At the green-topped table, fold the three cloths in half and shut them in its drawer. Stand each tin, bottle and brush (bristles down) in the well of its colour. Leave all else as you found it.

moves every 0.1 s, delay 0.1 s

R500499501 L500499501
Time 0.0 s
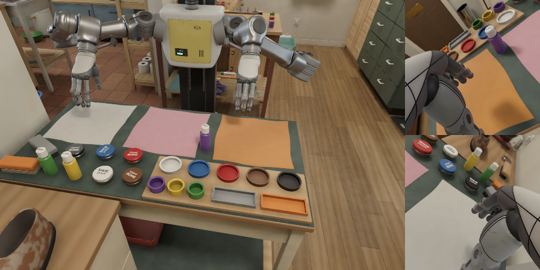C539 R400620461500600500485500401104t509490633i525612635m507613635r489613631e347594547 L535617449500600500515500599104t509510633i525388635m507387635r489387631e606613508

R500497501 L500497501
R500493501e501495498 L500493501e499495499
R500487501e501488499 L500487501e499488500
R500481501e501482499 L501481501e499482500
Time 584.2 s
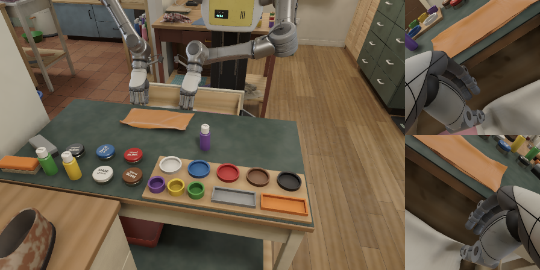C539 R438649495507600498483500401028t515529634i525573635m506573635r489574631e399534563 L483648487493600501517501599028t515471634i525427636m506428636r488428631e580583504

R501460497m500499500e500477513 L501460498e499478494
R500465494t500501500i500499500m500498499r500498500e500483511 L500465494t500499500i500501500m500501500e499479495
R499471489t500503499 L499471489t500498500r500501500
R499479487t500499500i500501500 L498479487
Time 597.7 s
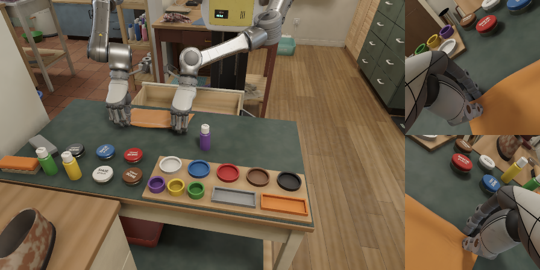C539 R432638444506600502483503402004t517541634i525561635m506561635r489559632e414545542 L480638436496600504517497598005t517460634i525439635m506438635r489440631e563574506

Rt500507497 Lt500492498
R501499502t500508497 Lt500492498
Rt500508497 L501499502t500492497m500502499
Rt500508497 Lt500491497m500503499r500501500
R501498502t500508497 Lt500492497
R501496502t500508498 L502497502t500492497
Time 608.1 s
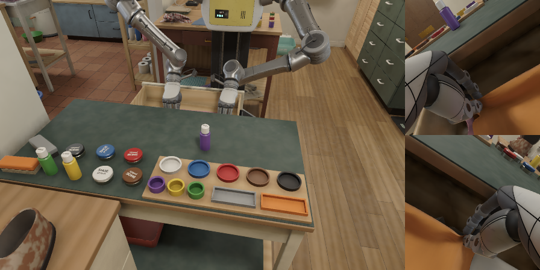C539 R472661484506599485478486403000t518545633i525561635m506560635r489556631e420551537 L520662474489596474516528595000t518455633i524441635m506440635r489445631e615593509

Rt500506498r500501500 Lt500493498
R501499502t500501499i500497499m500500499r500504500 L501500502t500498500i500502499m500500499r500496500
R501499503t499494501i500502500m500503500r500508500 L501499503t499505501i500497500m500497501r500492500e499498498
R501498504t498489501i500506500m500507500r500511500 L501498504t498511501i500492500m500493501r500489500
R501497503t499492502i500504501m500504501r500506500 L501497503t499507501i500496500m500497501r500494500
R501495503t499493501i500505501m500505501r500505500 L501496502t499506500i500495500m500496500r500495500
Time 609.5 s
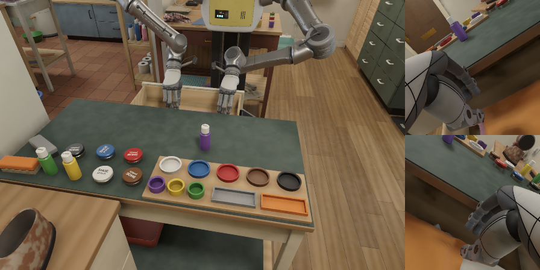C539 R473647489506599484478486403025t515530635i525571636m507571635r489571631e417541540 L521648480489596474516528595023t515469634i524429635m506429635r489429631e617587506

R505463526t500502500i500498500m500498500 L504462526t500499500m500501500r500501500e502485496
R505467529t501503500i500495500m500495500r500496500 L505467529t500497500i500503500m500504500r500504500e500490497
R505477524 L504477524t500499500i500501500m500501500e500493497
R503489512i500499500m500499500 L502488513t500494498i500504499m500502499
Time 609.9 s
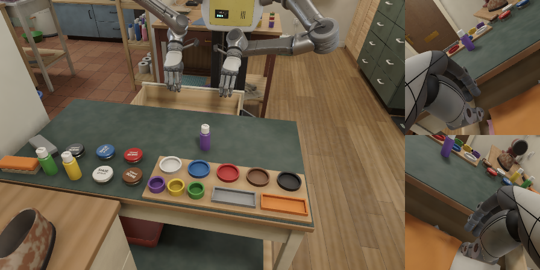C539 R475632500506598484478485404017t516534634i525567635m507567635r489567631e413530546 L523633491488596474516528595017t516466634i525432635m506433635r489432631e618581505

Rt501507498i500497499m500499499 Lt500499500i500502500m500502500
Rt500501500i500499500m500499500 Lt500499500i500501500m500501500
R501499501500500500500t500504499i500497499m500498500 Lt500496500i500502500m500502500
R499499504t499496501i500502501m500500501r500501500 L500499504t500500501i500501500m500502500r500501500
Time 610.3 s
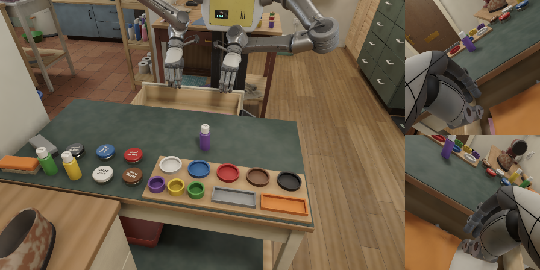C539 R475631501506599484478486403011t517538634i525564635m507566635r489566631e413528547 L523632492489596474516528595013t516463634i525434635m506434635r489434631e617580504

R495498507 L498499510t500499500m500501500
R490498510501501500500t499495501i500504501m500503500r500503500 L495500517t500495498i500503499m500502499r500502500
R485497513502501500500i500502500r500502500e492492513 L492500524501500500500t500499500i500502500m500502500r500502500
R481496516503501501500t500497500i500502500m500503500r500502500e489490518 L489500529502500499500t500499501i500503501m500504501r500504500e478509499
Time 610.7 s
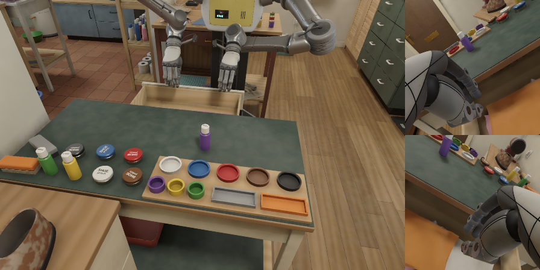C539 R472630505506599485477487404016t516535634i525567636m507567635r489568631e411528550 L522632497489596474516527595007t517459633i525437635m506436635r489436631e615582505

R479494518503501501500t499497500i500503500m500503500r500503500e486491523 L487500533i500502501m500503501r500503500e472511499
R478493517503502501500m500502500r500502500e485491525 L485500535501500499500t500497500i500505500m500505500r500505500e469514501
R477492515503502501500t499496500i500504500m500504500r500504500e486490526 L484501536502500499500t501495500i500506500m500506500r500505500e467516504
R478492512503501501500t500498500i500502500m500502500r500502500e487490527 L484501536502499499500i500506500r500505500e465515505
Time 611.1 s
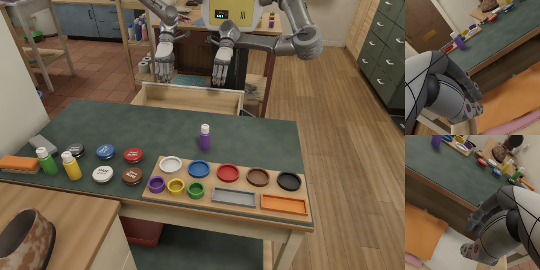C539 R463628511505599489475490404023t515532634i525570636m507570635r489571631e405524559 L516632511490597476516525595002t517459634i525440636m506441636r489441631e604587504

R478491508502501501500t499495500i500504500m500504500r500505500e489490527 L483501536502499500500t501496501e457493498
R478490506502502501500t500498500i500501500m500501500r500501500 L481502537502500500500t500496499i500504499m500502499e445465492
R479488504502502501500t499496500i500504500m500504500r500504500 L478504538503500499500t501493498i499505498m500502499e437453494
R479487504503501501500t500499500i500502500m500501500r500501500 L475507540503499498500t501495498i499504499e433462504
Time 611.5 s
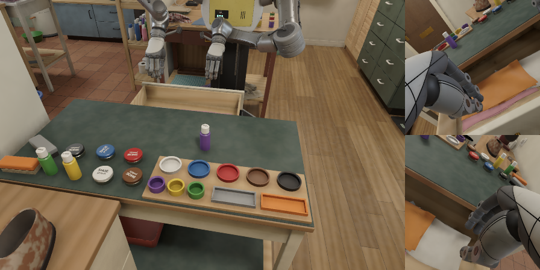C539 R454625514504600492474493404030t515528634i525573636m507574635r489575631e399519571 L509633525490597478516523596000t517455635i525444636m506445636r489445631e585584504

R479485504503501501500t499496500i500505500m500504500r500504500e491494529 L473510541503499498500t501492497i499505498m500502499e436477513
R484487503t499494500i500506500m500506500r500506500e491499525 L479508533t501492497m500502499e451483513
R493493501 L490504517t501492498e473480506
Lt501491497i498506498m500503499e486474501
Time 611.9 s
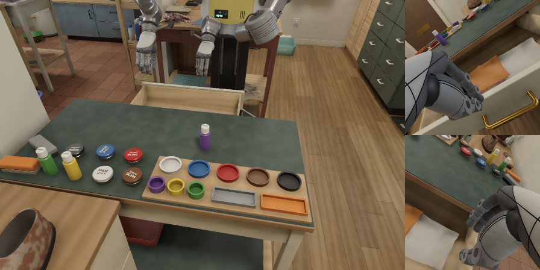C539 R445620516503600495472496404041t514522634i525580636m507579635r489580632e395517583 L497637541492598481515520597000t518454634i525444636m506445635r489445631e558573508

R500497500501501500500t500500499i500499500m500499500r500499500 L500501503502500500500t501491497e489480502
R491490501t500497500i500502500m500502500r500502500 L495508513t500494498i499505498m500502499e484498508
R485486502501501501500t499496500i500504500m500504500r500504500e493501523 L490512521t500495498m500501499e479506512
R489489502r500504500 L492508516e479492510
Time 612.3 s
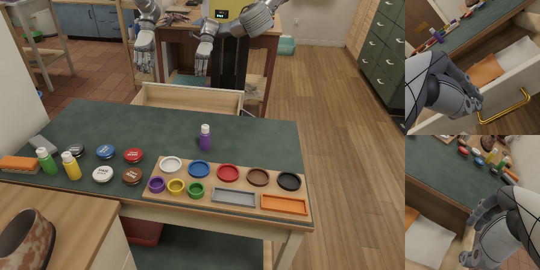C539 R442617515502600496472497404046t514520634i525581636m507582635r489582632e394516587 L496640545492598483515518597000t518454634i525444636m507446635r489445631e552567510

Lt501493497m500502499e482474507
R502499500500500500500 L502499500501500500500t501490497i498506498e483464507
Lt501489496i498507497e483464508
R497494501t500497500i500502500m500502500r500503500 L502506503t501489496e481471512
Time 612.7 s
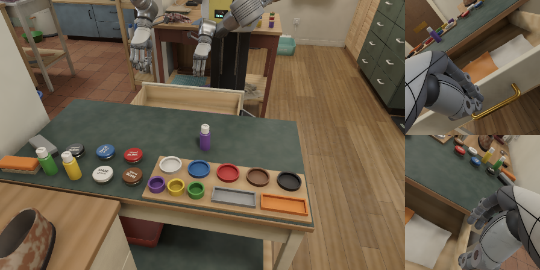C539 R440616516502600496471497404052t513517634i525585636m507585635r489585631e393517591 L494641547492598483515518597000t518454634i525444636m507446635r489445631e543559514

R487486500501501501500i500503500m500503500 L502519509t501492497i499506498e480493514
R481479499502502501500m500502500r500502500 L502530511t501491497i498507498
R481477498t499496500i500504500m500504500r500504500e494505524 L502537510t501491497m499503499e496539504
R482475495501501501500t500498500i500502500m500502500r500502500e495505521 L502536506t501492498i498506498m499502499e507547500
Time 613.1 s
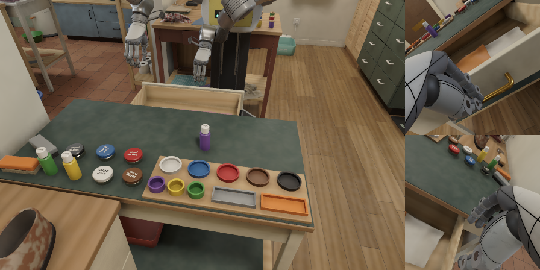C539 R434610515501600498470499405057t513514634i525587636m507587635r489588631e392517597 L495651550492598483515518597000t518453634i525444636m507446635r489445631e535556519

R483478495501502501500t499495500i500505500m500505500r500505500 L502530502t501493498e512543498
R487480495t500498500i500502500m500502500r500502500 L501522500t500494498i499505498m500501499e512533498
R490484496501501500500t499495500i500505500m500505500r500505500 L500514499t500496498i499504498e510522498
R494489498m500504500r500504500 L500508499t500495498e507512498
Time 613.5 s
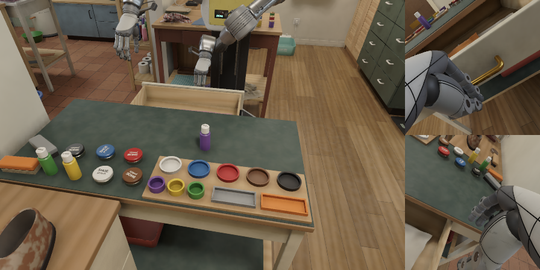C539 R428601513500600499468499405065t512510634i525592636m507592635r489592632e391518605 L495663551492598484515517597000t518454634i525444636m506446635r489445631e539573519

L501503499t501491497i499506498m500502499e504506499
Lt501488496i498508497m500503499
Lt501489496i498508497
Lt501492497i498506497m500502499
